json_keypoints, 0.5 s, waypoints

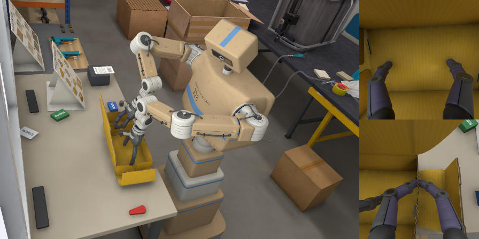R 444 -167 862, 59 -5 -81, -8 -100 0, 0, tips 0 -9 145, 0 3 146. L 427 -12 817, 21 -2 -98, -8 -100 0, 120, tips 0 69 146, 0 -68 147. Base. Camera 862 961 1942, -44 -64 -62, -89 41 21
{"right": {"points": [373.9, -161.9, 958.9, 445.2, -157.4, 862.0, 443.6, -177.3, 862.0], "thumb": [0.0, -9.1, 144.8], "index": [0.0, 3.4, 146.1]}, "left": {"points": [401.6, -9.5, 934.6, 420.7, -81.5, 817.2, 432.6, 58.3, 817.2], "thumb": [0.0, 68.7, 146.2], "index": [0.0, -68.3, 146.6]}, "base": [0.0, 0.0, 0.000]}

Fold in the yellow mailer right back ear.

{"right": {"points": [374.2, -162.2, 954.6, 444.3, -158.0, 856.7, 442.7, -178.0, 856.7], "thumb": [0.0, 17.5, 128.0], "index": [0.0, -36.3, 114.3]}, "left": {"points": [403.3, -6.0, 953.4, 423.2, -65.8, 836.4, 431.5, 48.0, 835.4], "thumb": [0.0, 60.6, 148.7], "index": [0.0, -52.1, 149.6]}, "base": [0.5, 0.4, 0.000]}
